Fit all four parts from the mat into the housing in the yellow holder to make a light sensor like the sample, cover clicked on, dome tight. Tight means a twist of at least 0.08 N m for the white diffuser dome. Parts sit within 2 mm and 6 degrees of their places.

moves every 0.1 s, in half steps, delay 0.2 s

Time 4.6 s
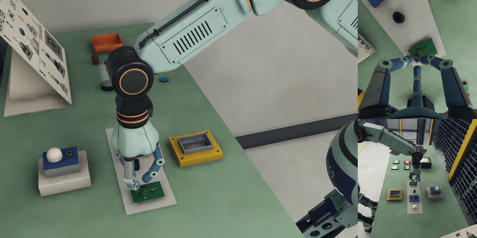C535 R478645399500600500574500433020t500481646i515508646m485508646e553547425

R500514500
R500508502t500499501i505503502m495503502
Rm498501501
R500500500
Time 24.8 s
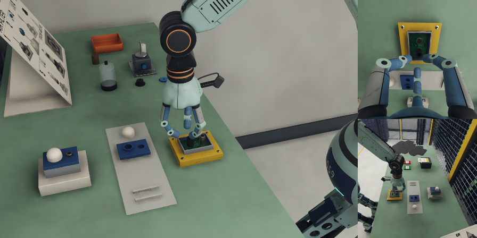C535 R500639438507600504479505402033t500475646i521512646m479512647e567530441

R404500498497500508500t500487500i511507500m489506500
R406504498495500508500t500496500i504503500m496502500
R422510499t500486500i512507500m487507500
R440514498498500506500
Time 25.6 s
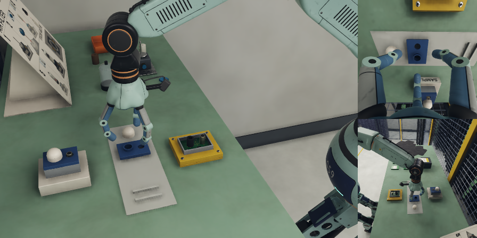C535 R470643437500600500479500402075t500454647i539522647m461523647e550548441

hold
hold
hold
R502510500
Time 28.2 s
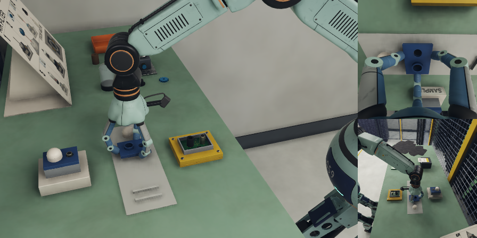C535 R470651437500600500479500402060t500462646i533520646m467519646e548550441

R508456499
R518466499
R530474502
R544480503
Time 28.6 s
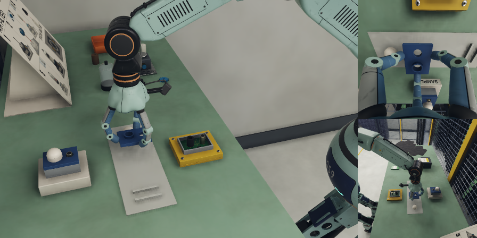C535 R472642437500600500479500402060t500462646i533520646m467519646e552545441

R558486502
R568492502i480486493
R582496503
R592498504
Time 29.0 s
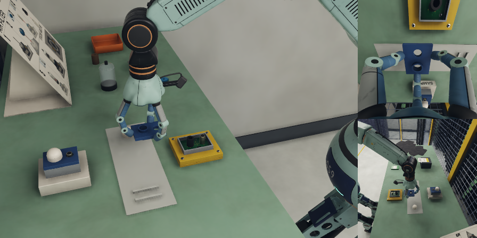C535 R484639438499600500479500402060t500462646i533520646m467519646e561535441

R592502502
R582506503
R560510502
R538514500
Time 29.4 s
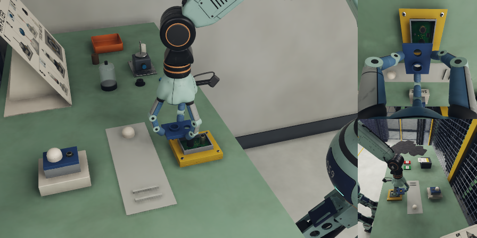C535 R503639439499600500479500402060t500462646i533519646m468518646e574525442

R520516501
R508512501
R502506500500500498500
hold
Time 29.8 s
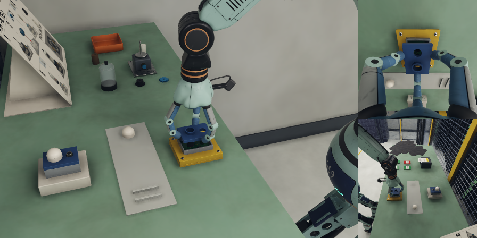C535 R508642439500600500479500402060t500462646i533519646m468518646e576524442

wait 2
R498502500
R498504500500502500500
R498506498
R500506498
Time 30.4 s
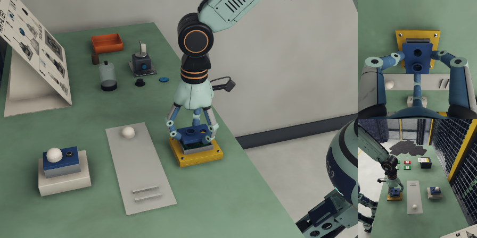C535 R508642439500600500479500402060t500462646i533519646m468518646e575525442

R500504500
R500504500
R500504500
R500504500
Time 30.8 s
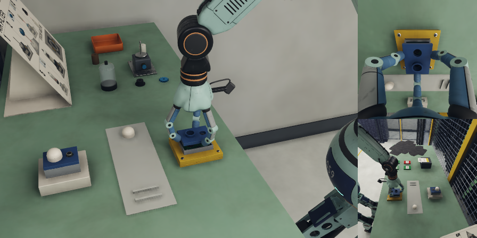C535 R508643439500600500478500402060t500462646i533519646m468518646e574525442

R500504500
R500504500
R500504500
R500506500
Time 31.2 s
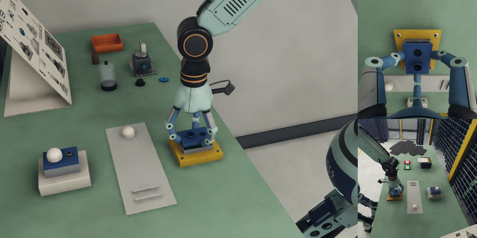C535 R508644439500600500478500402060t500462646i533519646m468518646e574525442

R500506500
R500506500
R502504500
R502504500
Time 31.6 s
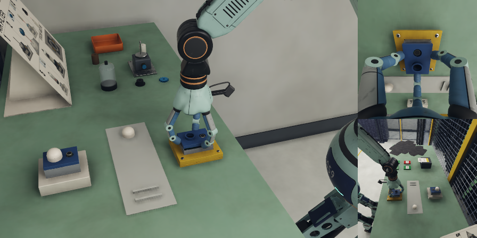C535 R508646439500600500478500402060t500462646i533519646m468518646e573526442

R500504500
R500504500
hold
hold
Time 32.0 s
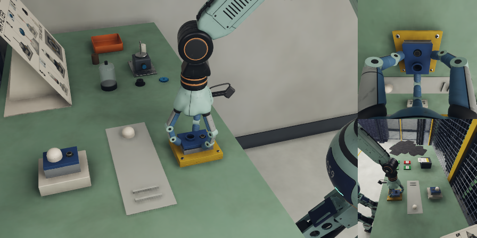C535 R508646439500600500478500402060t500462646i534519646m468518646e573526442

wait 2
R502502500
hold
R500502498
R498500498
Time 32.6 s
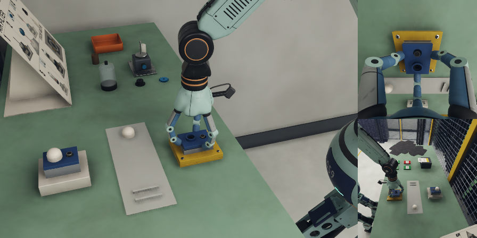C535 R509647439500600500478500402060t500462646i534519646m468518646e573526442

hold
R498500500
R498500502
hold
R500500502t500517495i480486493m517489494
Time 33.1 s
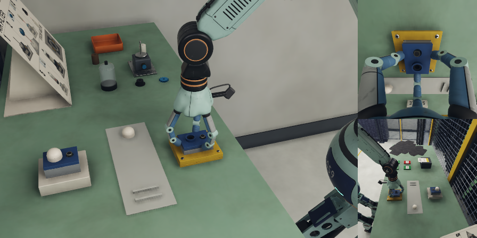C535 R508647439500600500478500402060t500462646i534519646m468518646e573526442

hold
R500500500
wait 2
R500502498
R500504498
R500506500
R500508500
